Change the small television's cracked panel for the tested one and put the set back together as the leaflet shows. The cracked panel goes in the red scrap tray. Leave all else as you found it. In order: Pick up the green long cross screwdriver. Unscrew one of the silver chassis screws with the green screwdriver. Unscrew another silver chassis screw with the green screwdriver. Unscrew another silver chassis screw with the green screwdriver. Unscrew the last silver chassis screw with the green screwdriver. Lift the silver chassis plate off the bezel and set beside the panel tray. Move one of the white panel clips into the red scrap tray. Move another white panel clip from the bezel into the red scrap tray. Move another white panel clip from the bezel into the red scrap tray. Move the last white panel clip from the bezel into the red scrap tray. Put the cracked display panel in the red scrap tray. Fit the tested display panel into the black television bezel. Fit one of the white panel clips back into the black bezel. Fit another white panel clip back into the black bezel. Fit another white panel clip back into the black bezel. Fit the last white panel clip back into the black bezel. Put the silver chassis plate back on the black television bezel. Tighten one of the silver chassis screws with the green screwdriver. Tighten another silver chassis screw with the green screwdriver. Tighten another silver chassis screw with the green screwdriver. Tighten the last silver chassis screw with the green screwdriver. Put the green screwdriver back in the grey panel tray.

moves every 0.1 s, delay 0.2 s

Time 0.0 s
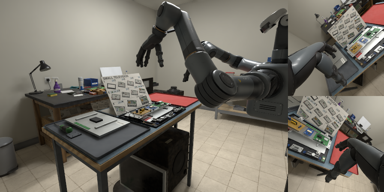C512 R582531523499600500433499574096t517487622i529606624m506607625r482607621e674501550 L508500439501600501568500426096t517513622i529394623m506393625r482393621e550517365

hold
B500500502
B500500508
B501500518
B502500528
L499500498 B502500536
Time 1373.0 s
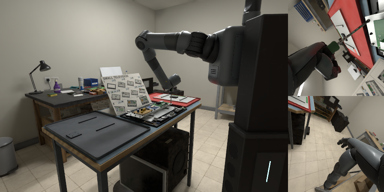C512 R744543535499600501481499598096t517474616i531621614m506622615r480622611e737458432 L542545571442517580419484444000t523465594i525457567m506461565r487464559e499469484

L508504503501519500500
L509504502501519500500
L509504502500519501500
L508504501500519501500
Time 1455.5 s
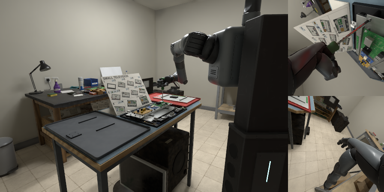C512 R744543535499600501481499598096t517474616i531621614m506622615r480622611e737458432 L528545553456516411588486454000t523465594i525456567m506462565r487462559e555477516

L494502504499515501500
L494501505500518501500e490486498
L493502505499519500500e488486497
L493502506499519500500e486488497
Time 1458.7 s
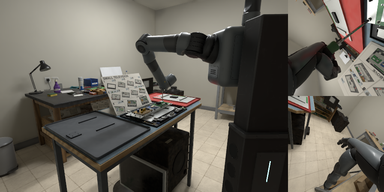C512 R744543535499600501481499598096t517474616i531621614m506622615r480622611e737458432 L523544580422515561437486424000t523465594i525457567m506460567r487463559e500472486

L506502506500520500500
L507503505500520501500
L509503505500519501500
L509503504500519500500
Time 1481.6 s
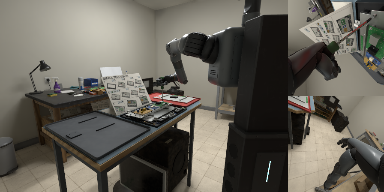C512 R744543536499600501481499598096t517474616i531621614m506622615r480622611e737459432 L526542554452514413586488451000t523465594i525456567m506461566r487461561e548475515

L504499498500493500500e513504501
Le507502501
Re500501500 L500499500501499500500
hold
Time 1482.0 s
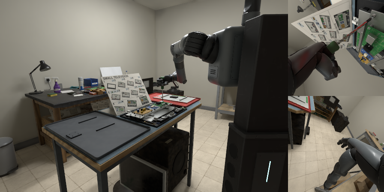C512 R744543536499600501481499598096t517474616i531621614m506622615r480622611e737458432 L529542552464514408592488463000t523465594i525456567m506462566r487461561e555478516

hold
hold
hold
L501501501500500501500
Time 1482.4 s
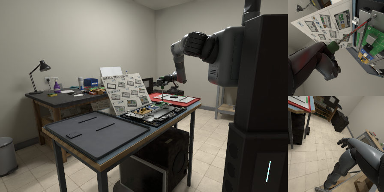C512 R744543535499600501481499598096t517474616i531621614m506622615r480622611e737458432 L529542552465515408592488463000t523465594i525456567m506462566r487461561e556478516

L503502501499500502500e510508501
L503503500499500502500e512508500
Re500500500 L502502501500500502500e509506500
L500503500500500501500
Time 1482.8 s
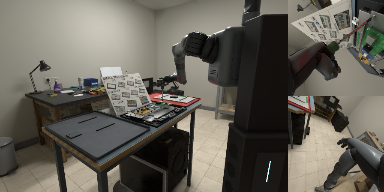C512 R744543535499600501481499598096t517474616i531621614m506622615r480622611e737458432 L530543553464513407592490463000t523465594i525456567m506462566r487461561e557479517

L499503499
L499502500
L499504500
hold
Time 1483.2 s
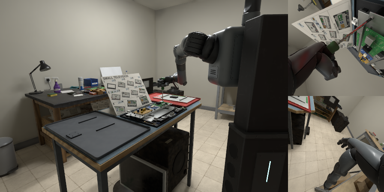C512 R744543536499600501481499598096t517474616i531621614m506622615r480622611e737458432 L530544553464512407592491463000t523465594i525456567m506462566r487460561e560481517

hold
hold
hold
L499502500499501501500
L498502500499503501500
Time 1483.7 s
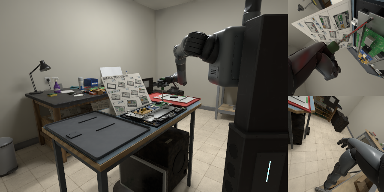C512 R744543535499600501481499598096t517474616i531621614m506622615r480622611e737458432 L530544553464513408592491463000t523465594i525456567m506462566r487461561e560481516

L497502502499505500500
L496502502499507500500e494493500
Re500500500 L495502502499509501500e492492500
L495501503499510501500e494490499
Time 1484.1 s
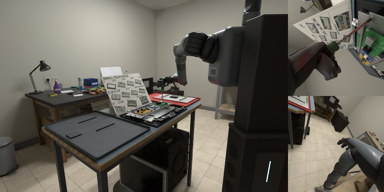C512 R744543535499600501481499598096t517474616i531621614m506622615r480622611e737458432 L529544553460513409591491459000t523465594i525456567m506462566r487460561e559480517

L496501503499512500500
L495501504500515500500
L494501505500517500500e489486499
L495501506500518501500e485488497
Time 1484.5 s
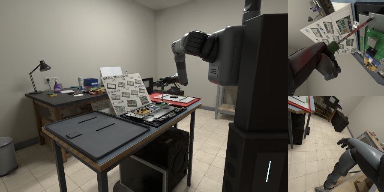C512 R744543535499600501481499598096t517474616i531621614m506622615r480622611e737457432 L527544554447512416583491446000t523465594i525456567m506462566r487460561e556474516

L495501507500518500500e483490497
L494502508499519500500e483491497
L494502508500519500500e481492496
L495502507500519500500e481493495
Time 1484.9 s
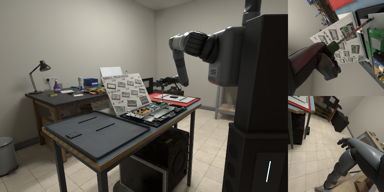C512 R744543535499600501481499598096t517474616i531621614m506622615r480622611e737458432 L523544557427513433566491426000t523465594i525456567m506462566r487460561e551468515

L495502507500519501500e479496494
L496502508500518501500e476500494
L497503509499518500500e473503493
L497503509499519500500e473504491
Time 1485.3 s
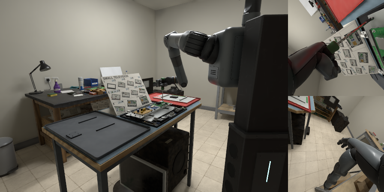C512 R744543535499600501481499598096t517474616i531621614m506622615r480622611e737459432 L520544561411513457542491410000t523465594i525456567m506462566r487460561e542465513

L497503508500519501500e472505489
L499502508500519501500e473506489
L500502509500519501500e474506488
L500502509500519501500e474507486
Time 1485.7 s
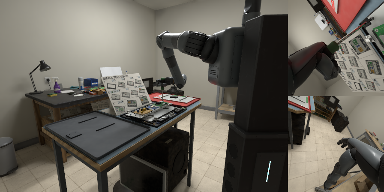C512 R744543535499600501481499598096t517474616i531621614m506622615r480622611e737459432 L519544566402513483516491402000t523465594i525456567m506462566r487461561e530465509

L501502508500519501500e474508485
L501502508500519501500e475508484
L501503508500519501500e475509482
L502503508500519500500e476509481
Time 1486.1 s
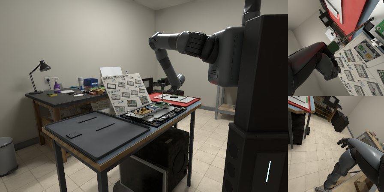C512 R744543535499600501481499598096t517474616i531621614m506622615r480622611e737458432 L519544571401513511488491401000t523465594i525456567m506462566r487461561e518468503

L502503507500518501500e478508481
L501502505500511501500e487506488
hold
L500502500500501501500
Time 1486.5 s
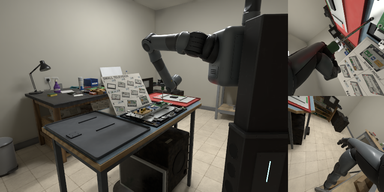C512 R744543535499600501481499598096t517474616i531621614m506622615r480622611e737458432 L520544576408513537462491408000t523465594i525456567m506462566r487461561e508471495

hold
L499503500
hold
L499503500500501500500
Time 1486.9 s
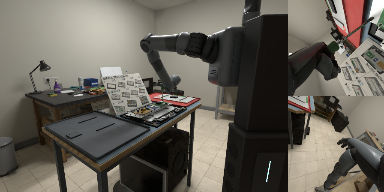C512 R744543535499600501481499598096t517474616i531621614m506622615r480622611e737458432 L520544576409513540458491410000t523465594i525456567m506462566r487461561e507471493

L501502502500506501500e495503495
L502502505500511501500e490505489
L503502506501515500500e486507484
L505502505501518500500e483509480
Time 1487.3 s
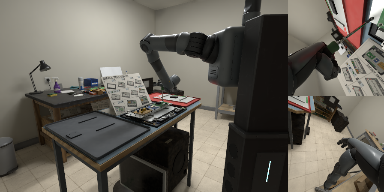C512 R744543535499600501481499598096t517474616i531621614m506622615r480622611e737458432 L520544577411513544455491411000t523465594i525456567m506462566r487461561e506471492

L506502506500519501500e485506481
L506502506500519501500
L507502506500520500500
L508502506500520500500
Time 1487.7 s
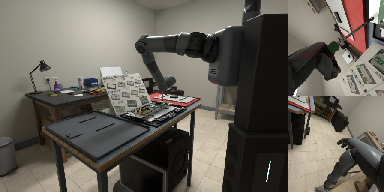C512 R744543535499600501481499598096t517474616i531621614m506622615r480622611e737458432 L523544580424512564435491425000t523465594i525456567m506462566r487460561e499474485

L508502505500519500500
L507502504500519500500
L507502504500520499500
L507503505500520499500e502495502
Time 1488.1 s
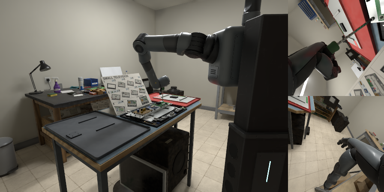C512 R744543535499600501481499598096t517474616i531621614m506622615r480622611e737458432 L527544584446512583416491446000t523465594i525456567m506462566r487460561e496472480

L507503504500519500500e504493505
L508503502500519500500
L507503502500519500500
L507503502500519500500e505499508
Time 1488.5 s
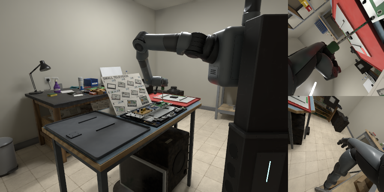C512 R744543535499600501481499598096t517474616i531621614m506622615r480622611e737458432 L532544586472512595404491473000t523465594i525456567m506462566r487460561e497470480

L508503501500519500500
L509503500500519500500
L509502499500519500500
L509502498500519500500
